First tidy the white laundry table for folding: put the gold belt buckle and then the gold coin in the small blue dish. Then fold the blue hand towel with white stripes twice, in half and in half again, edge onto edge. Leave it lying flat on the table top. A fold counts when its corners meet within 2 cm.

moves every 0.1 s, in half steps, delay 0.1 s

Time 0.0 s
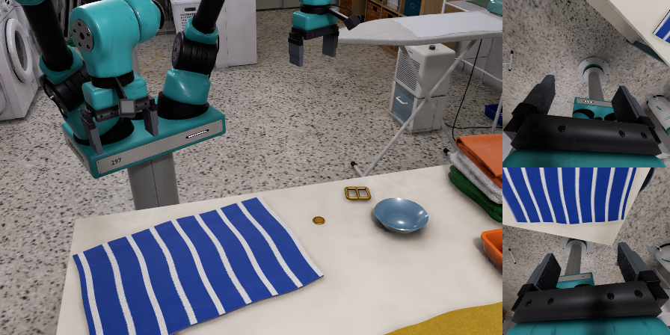C533 R439601429500600500418500442094 L533596513500600499418500442094

hold
L505512489500494498500
L509528473498486496496
L515548454497478494500
L520560442497470494497
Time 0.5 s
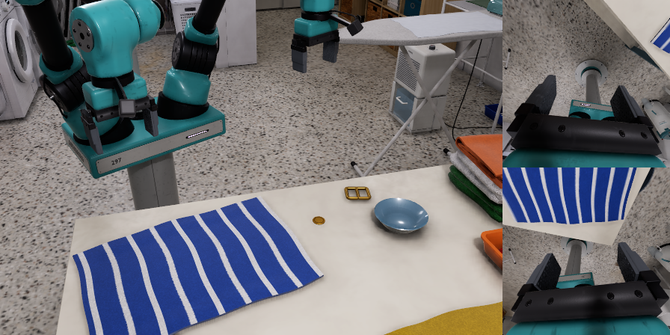C533 R439601429500600500418500442094 L534600509502600498423500437090

L523568435495466492500
L523566435495466492497
L523568433495466492500
L523568433495464490497
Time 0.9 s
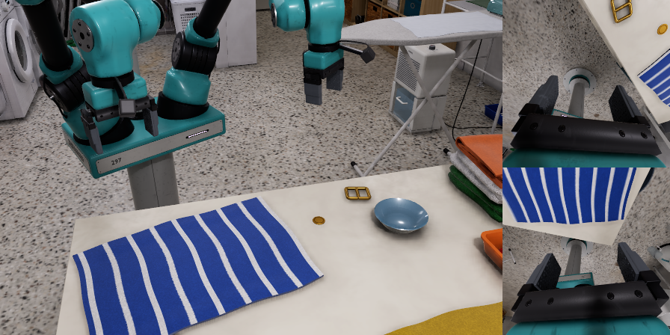C533 R439601429500600500418500442094 L539614495507600497441502419084

L523568433495464490500
L523570433495466492500
L523568435495466492500
L523568433495466490495
